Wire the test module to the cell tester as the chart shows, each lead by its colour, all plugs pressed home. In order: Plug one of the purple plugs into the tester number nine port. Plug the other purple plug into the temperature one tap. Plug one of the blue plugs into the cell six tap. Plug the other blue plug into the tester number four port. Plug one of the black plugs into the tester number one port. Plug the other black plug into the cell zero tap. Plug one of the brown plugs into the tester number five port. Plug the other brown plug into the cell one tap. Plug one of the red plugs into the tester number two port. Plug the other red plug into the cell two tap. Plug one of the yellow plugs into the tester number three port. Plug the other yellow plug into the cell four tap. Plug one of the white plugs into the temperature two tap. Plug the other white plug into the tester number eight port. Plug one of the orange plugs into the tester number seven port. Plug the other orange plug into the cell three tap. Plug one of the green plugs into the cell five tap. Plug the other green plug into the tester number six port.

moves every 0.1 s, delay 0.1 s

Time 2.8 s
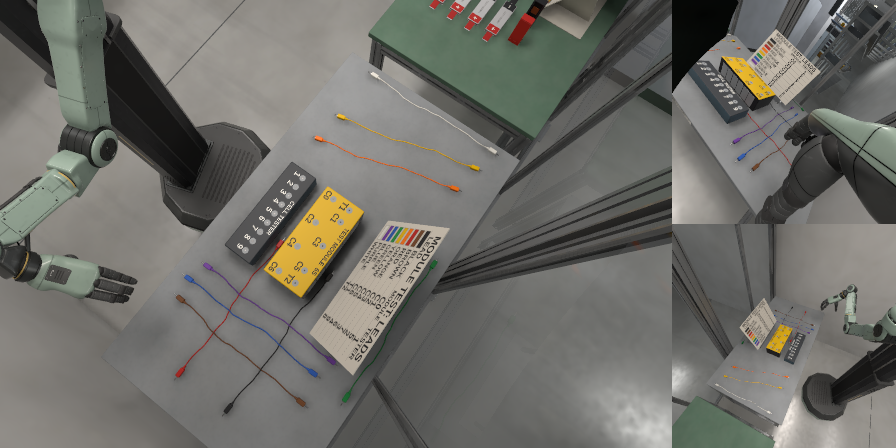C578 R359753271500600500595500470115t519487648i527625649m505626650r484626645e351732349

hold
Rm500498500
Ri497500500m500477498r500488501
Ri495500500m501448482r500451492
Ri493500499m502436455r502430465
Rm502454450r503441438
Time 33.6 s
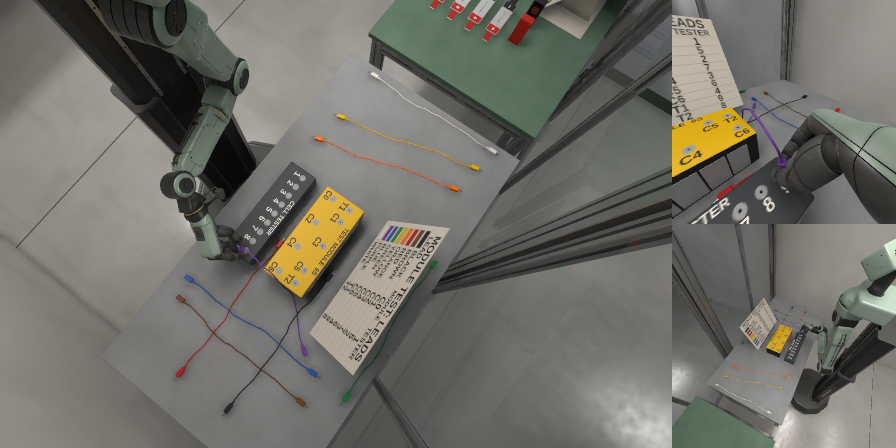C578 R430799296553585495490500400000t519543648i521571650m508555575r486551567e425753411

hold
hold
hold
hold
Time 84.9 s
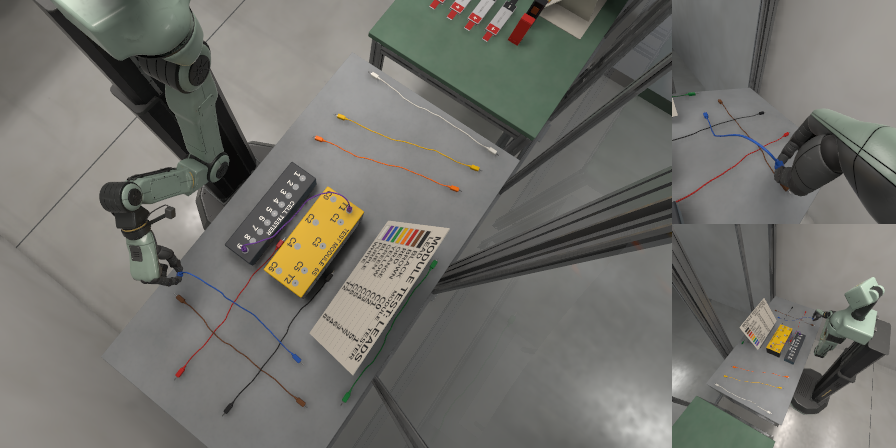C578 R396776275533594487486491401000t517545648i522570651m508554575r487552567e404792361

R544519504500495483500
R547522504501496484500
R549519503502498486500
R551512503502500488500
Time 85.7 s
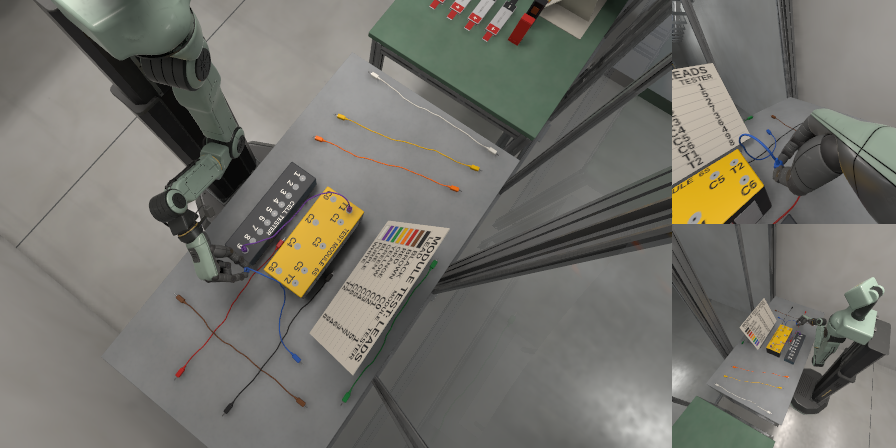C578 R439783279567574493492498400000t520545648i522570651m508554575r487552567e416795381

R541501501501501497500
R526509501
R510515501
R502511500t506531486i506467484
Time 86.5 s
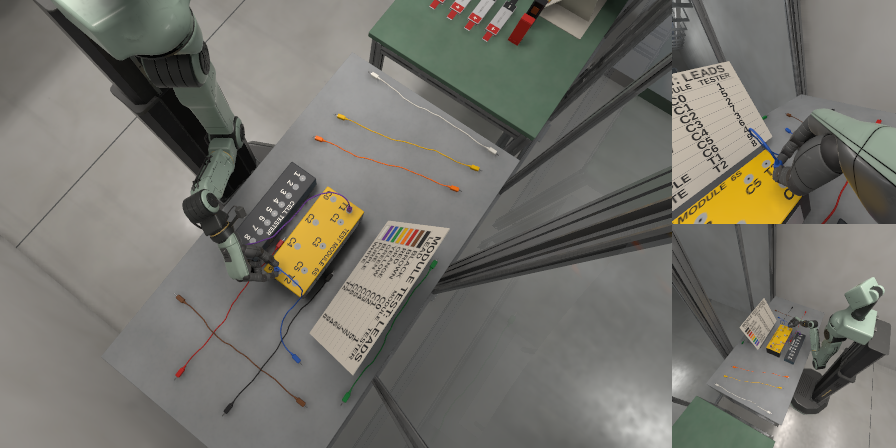C578 R457786280571571494491500400000t521544648i523570651m508554575r487552567e415795386

Ri501483494m500500501
hold
hold
R499505499
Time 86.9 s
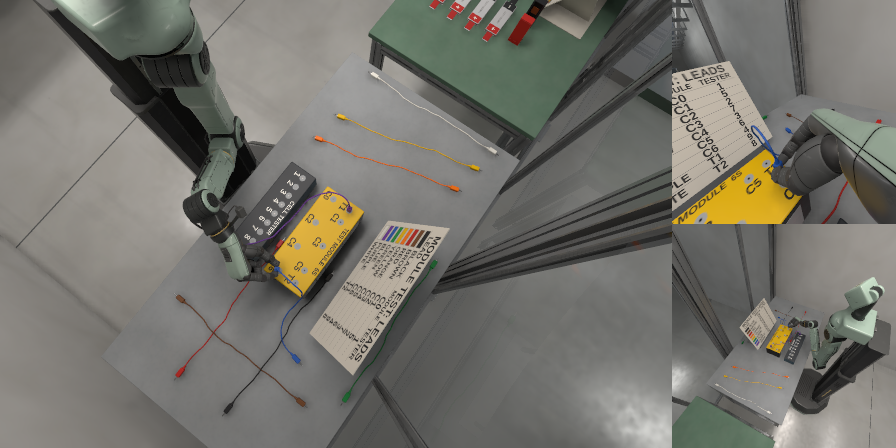C578 R457785280571571494491500400000t522543648i521570651m508554575r487552566e415795386

R498510499499500499500t502516495r500500501
R498508499
R499505500500500499500
R500505500t501517494
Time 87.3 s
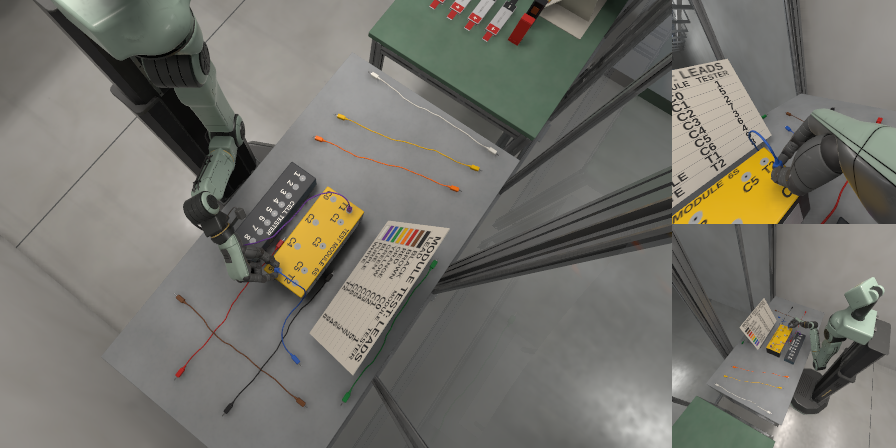C578 R457788279571570493491500400000t522543649i521570651m508554575r487552567e415794388

R501506500i503483494
R501505501
R500504501
R500503501t501520493i503479492
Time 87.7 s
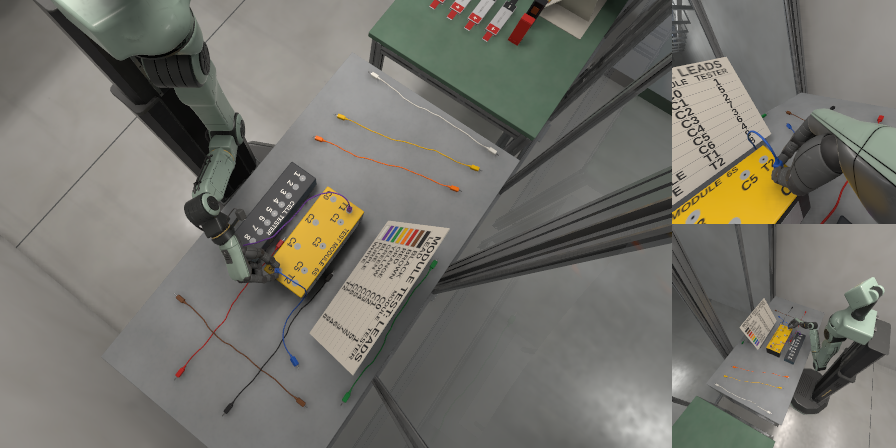C578 R457790279572569493491500400000t521543648i521570651m508554575r487552567e416794390

Rt502523491i504475490
Rt502527489i505472488
Rt503530487i506469486
R501503501t503534484i507464482
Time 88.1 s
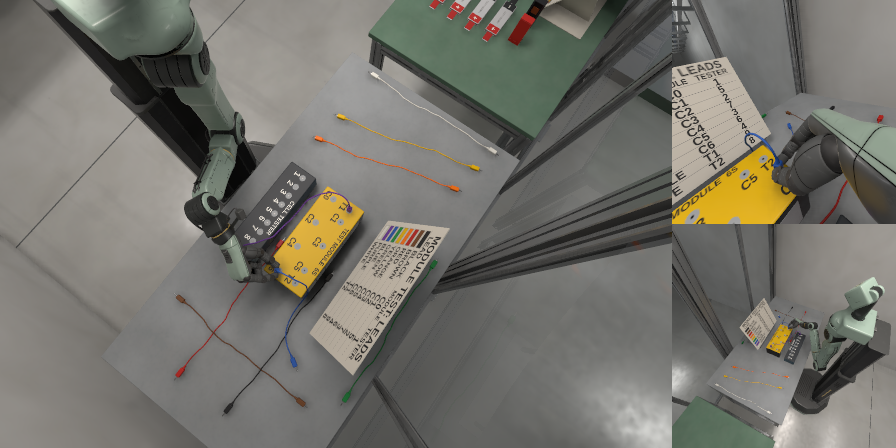C578 R457790279572569493491500400000t521544648i521570650m508554575r487552567e416794390

R501507502
R501510504
R501508504
hold
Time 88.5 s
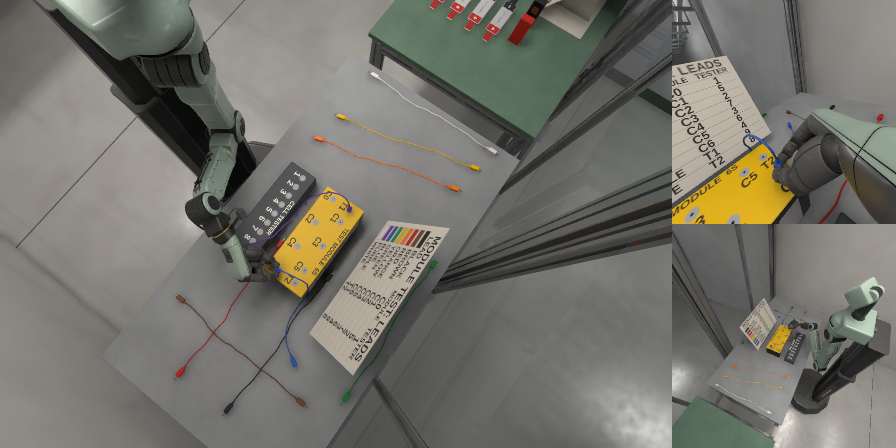C578 R457792280572569493491499400000t520545648i522570651m508554575r487552567e416794392

hold
R502509502
R502513503
R502515504
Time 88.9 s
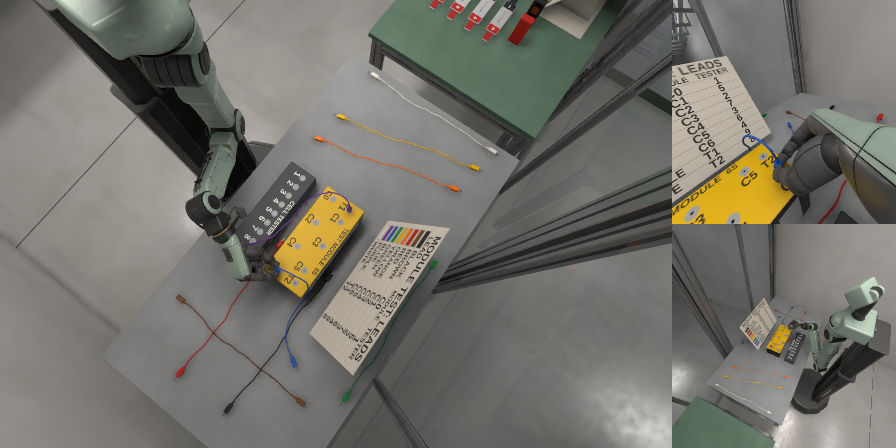C578 R457792280572569492490499400000t520545648i522571651m508554575r487552567e415794393

R502514504
hold
hold
hold
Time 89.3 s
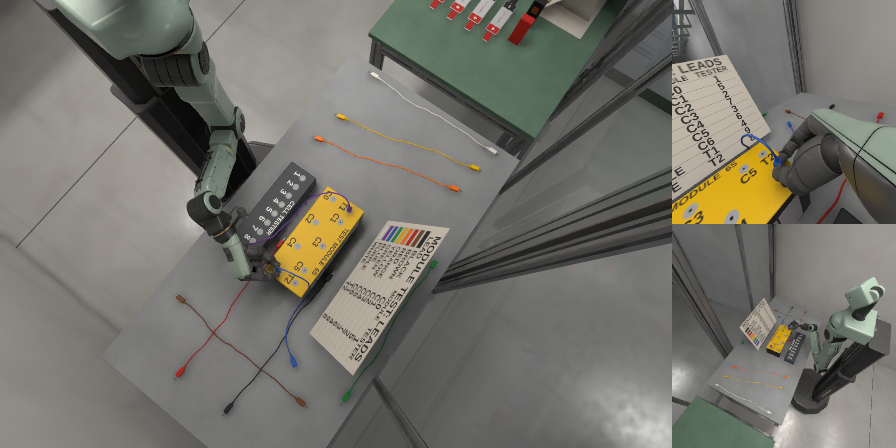C578 R457794281572569492490498400000t522546647i522572651m508554576r487552567e416794394

R502508502
R501505501
R501502500
R500499500
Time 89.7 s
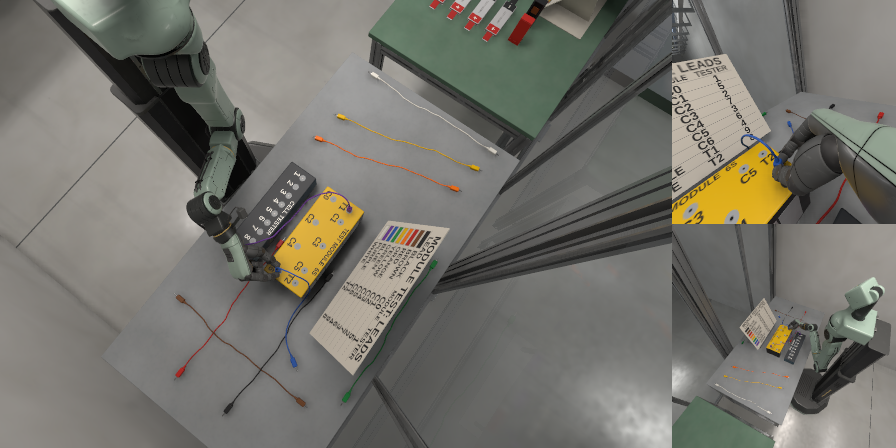C578 R457793280572569492491499400000t522546647i522572651m508554576r487552567e416794393

R500499500
hold
Rt503530487i506465484
R499500500t502524490i505471487
Rt503528488i506467485
Rt502525490i505471488
